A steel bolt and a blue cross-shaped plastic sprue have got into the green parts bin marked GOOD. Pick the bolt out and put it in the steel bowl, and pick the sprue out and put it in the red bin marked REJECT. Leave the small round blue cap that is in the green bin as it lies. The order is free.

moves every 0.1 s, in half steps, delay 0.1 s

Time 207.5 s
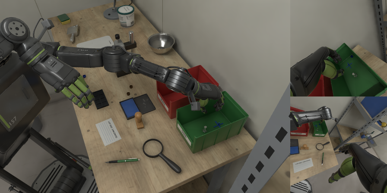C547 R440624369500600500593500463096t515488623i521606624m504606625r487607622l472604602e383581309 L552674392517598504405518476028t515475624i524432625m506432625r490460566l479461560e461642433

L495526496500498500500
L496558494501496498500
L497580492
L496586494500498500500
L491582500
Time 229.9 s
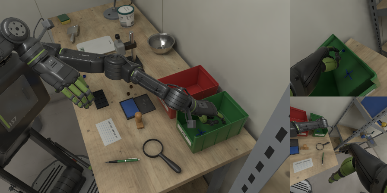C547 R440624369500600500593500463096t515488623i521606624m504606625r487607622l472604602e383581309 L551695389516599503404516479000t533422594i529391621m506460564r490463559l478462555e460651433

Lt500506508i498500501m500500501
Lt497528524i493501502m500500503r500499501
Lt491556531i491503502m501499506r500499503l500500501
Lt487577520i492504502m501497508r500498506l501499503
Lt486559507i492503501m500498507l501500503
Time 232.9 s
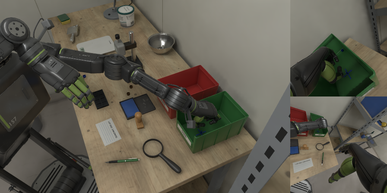C547 R440624369500600500593500463096t515488623i521606624m504606625r487607622l472604602e383581309 L550699388513599502402513485007t517469606i518438608m506457575r490460566l479461560e460654433

L485560489499504502500
L488548493
L493532497
L496514498
hold
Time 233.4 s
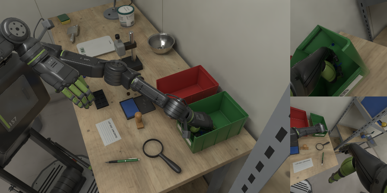C547 R440624369500600500593500463096t515488623i521606624m504606625r487607622l472604602e383581309 L548712386511599501401511489006t517468606i518437608m506457575r490460566l479461560e459659432

hold
Lt500501501
Lt500496501i500505500
hold
Li500505500
Lt500498501i500505500
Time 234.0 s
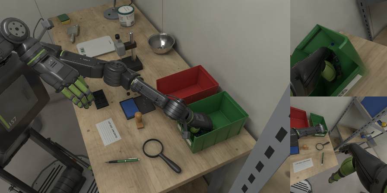C547 R440624369500600500593500463096t515488623i521606624m504606625r487607622l472604602e383581309 L548712386511599501401511489001t517465606i518441608m506457575r490460566l479461560e459660432

Li500505500
Li500505500
Lt500503500i500501499
Lt501500499i501503498m500500499r500500499l500500499
L496498500t501498498i501504497m500500497r500500497l501500497
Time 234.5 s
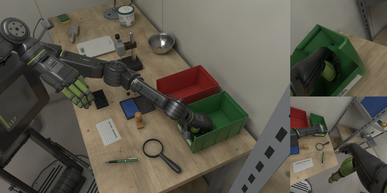C547 R440624369500600500593500463096t515488623i521606624m504606625r487607622l472604602e383581309 L548712386511599501401511489000t517463606i519446608m506457574r490460566l479461560e459660432

L496490500t501497499
L497478501t500496499m500500497r500500497l501499497
L501464503t500497499i500502500m500500497r500500497l501500497
L502458505m500500497r500500497
L505452509500502500500t500497499i500503500m500500497r500500497l500500498
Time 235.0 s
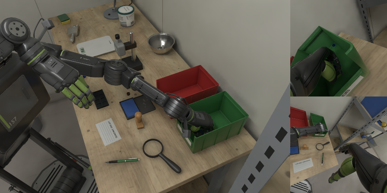C547 R440624369500600500593500463096t515488623i521606624m504606625r487607622l472604602e383581309 L548709386511599501401511489000t518463606i519448607m506457570r490460562l479461556e459658433

L507452510t500496499m500500497r500500497l500500498e504474500
L503470508t501495498i501504498m500500497l500499498e505476498
Lm500500497r500499498e502490496
Lm500499498l500499499
L496496498i501505497m500499498l500499499
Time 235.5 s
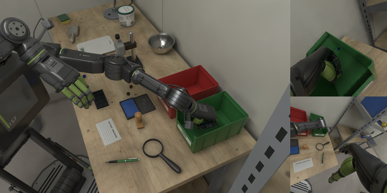C547 R440624369500600500593500463096t515488623i521606624m504606625r487607622l472604602e383581309 L550700388511599501401511489000t518462606i519448608m506457565r490460558l479460553e460653434

L496492498r499499499l500499499
L496464498
L496434498
L496408500t500495497m500499499r500499499l500499499
L496398505500498500500
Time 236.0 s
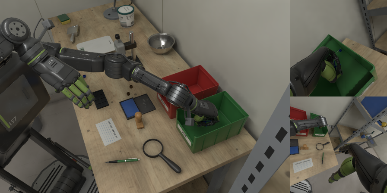C547 R440624369500600500593500463096t515488623i521606624m504606625r487607622l472604602e383581309 L550693388511599501401511490000t518463606i520448608m506456564r490458557l478459552e460650435

L490398522500494500500
L482410545500490500500
L476442575502482501500
L471474596502474501500e495494581
L467492605500472500500e494502587
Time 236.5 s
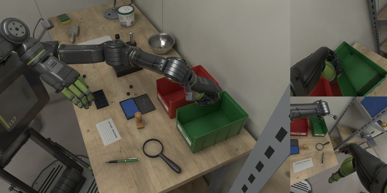C547 R440624369500600500593500463096t515488623i521606624m504606625r487607622l472604602e383581309 L547670398511599502402511481000t518462606i520448608m506455563r490458556l478458551e461641443

L466496607500472500500e490504583
L467500604500472500500e485506579
L467508599500474500500
L471516586501480503500
L477520566501486503500
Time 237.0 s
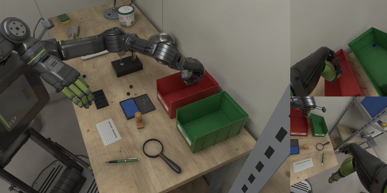C547 R440624369500600500593500463096t515488623i521606624m504606625r487607622l472604602e383581309 L538671429511599505411512455000t518462606i520448608m506455563r490458556l478458551e456643470

L486512537
hold
hold
hold
L497524497500498500500
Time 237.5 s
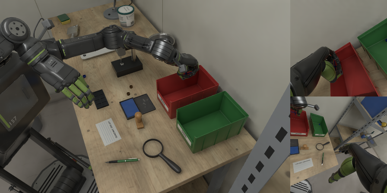C547 R440624369500600500593500463096t515488623i521606624m504606625r487607622l472604602e383581309 L536673436510599506413511452000t518462606i520448608m506455563r490458556l478458551e455644474

L498554495
L499578493
L500586491e500530496
L498590490
L498588490
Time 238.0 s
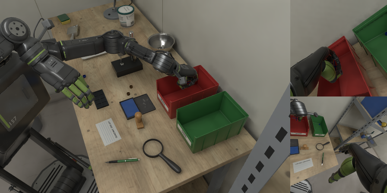C547 R440624369500600500593500463096t515488623i521606624m504606625r487607622l472604602e383581309 L537692434509599506414511451000t518462606i520448608m506455563r490458556l478458551e454652473

L500578491
L501564492
L500548496501498498500
L497534497
L496514498
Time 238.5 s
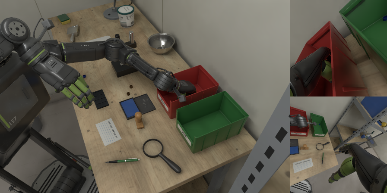C547 R440624369500600500593500463096t515488623i521606624m504606625r487607622l472604602e383581309 L537709433509599506414511450000t518462606i520448608m506455563r490458556l478458551e454659471

hold
L498496499
hold
Lt501496498i500503498
Lt500499499i500501499
Lt500501500i500499500
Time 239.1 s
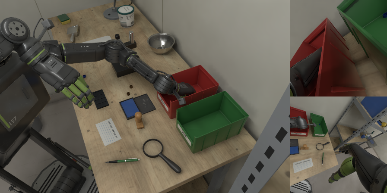C547 R440624369500600500593500463096t515488623i521606624m504606625r487607622l472604602e383581309 L537712433510599506414511450000t518462606i520448608m506455563r490458556l478458551e454660470

Lt500504500i500497500
Lt500506501i500494500
Lt499516500i498482500m500501505r500501502l501502502
Lt499510499m500502507r500502506l500501503
Lt499508500i498489500m500502507r500500505l501502506
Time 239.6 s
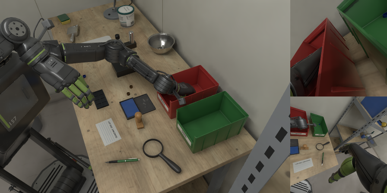C547 R440624369500600500593500463096t515488623i521606624m504606625r487607622l472604602e383581309 L537712433510599506414511450008t517470607i519440608m506455564r490458557l478458551e454660470

Lm500500506r500500503l500501503
Lm500500505r500500502l501502503
L497494501r500500502l500501503
L498480499r500500502
L496462498r500500502
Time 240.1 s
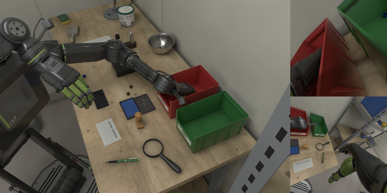C547 R440624369500600500593500463096t515488623i521606624m504606625r487607622l472604602e383581309 L537712433510599506414511450020t517478606i517429608m506457574r490459563l479461557e454660470

L496446498r500500502l500500501
L496434498e505468504
L497418497r500501501
L498406499
L498402499
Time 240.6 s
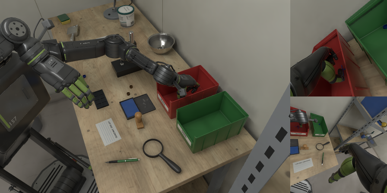C547 R440624369500600500593500463096t515488623i521606624m504606625r487607622l472604602e383581309 L537697433510599506414512450020t517478607i517429608m506457574r490459566l478461559e455653471

L498402499
L496402498
L496406498e507456490
L496416498
L498430499500500500500
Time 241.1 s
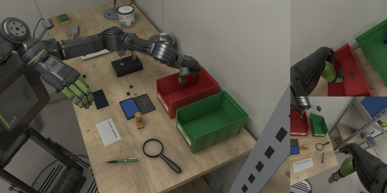C547 R440624369500600500593500463096t515488623i521606624m504606625r487607622l472604602e383581309 L537668433510599506414512450020t517478607i517429608m506457574r490460566l478461559e457640469

L499460497
L498486499
hold
hold
hold
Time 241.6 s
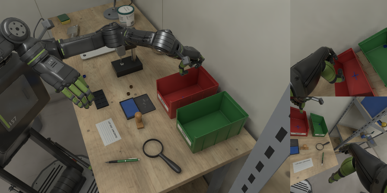C547 R440624369500600500593500463096t515488623i521606624m504606625r487607622l472604602e383581309 L537662433510599506414511450020t517478607i517429608m506457574r490460566l478461559e457638468

hold
hold
hold
hold
hold
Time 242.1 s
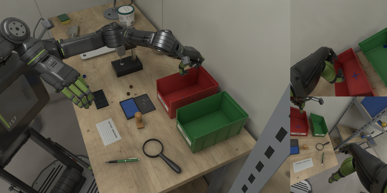C547 R440624369500600500593500463096t515488623i521606624m504606625r487607622l472604602e383581309 L537662433510599506414511450020t517478607i517429608m506457574r490460566l478461559e457638468

hold
hold
hold
hold
hold
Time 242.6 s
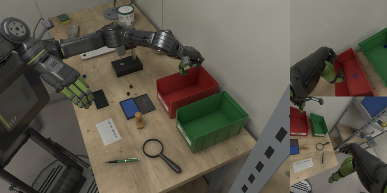C547 R440624369500600500593500463096t515488623i521606624m504606625r487607622l472604602e383581309 L537662433510599506414511450020t517478607i517429608m506457574r490460566l478461559e457638468

done
